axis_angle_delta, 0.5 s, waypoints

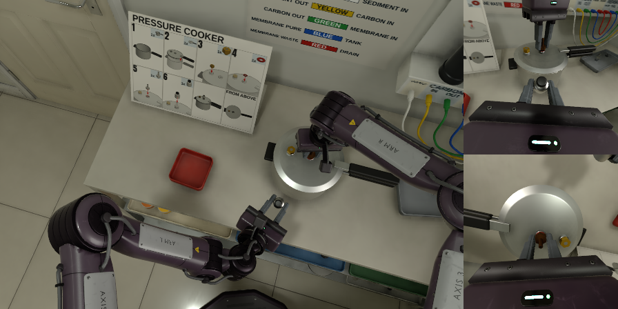R 590 -213 978, 0 0 -100, 5 100 0, 23. L 459 -106 976, 69 -58 -43, -64 -77 1, 28. Camera 259 37 1912, 35 -3 -94, -8 -100 0

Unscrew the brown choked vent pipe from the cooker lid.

right position: -0.1 0.1 0.1; rotation: 0.00 0.00 1.00 61.1; gripper: 0.0
left position: 0.0 0.0 0.1; rotation: -0.70 -0.72 -0.01 0.1; gripper: 2.0
